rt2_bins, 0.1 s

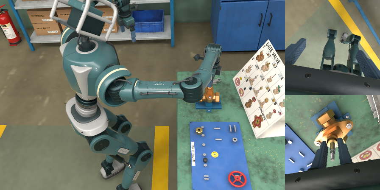R 519 -290 142, 0 0 -100, 83 55 0, 22. L 314 161 287, 0 0 -100, 0 -100 0, 110. Base. Camera -250 -1054 1196, 31 62 -72, 84 -53 -9

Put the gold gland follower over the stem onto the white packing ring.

0 128 128 128 128 128 128 176 128 128 128 128 128 128 0 128 128 128
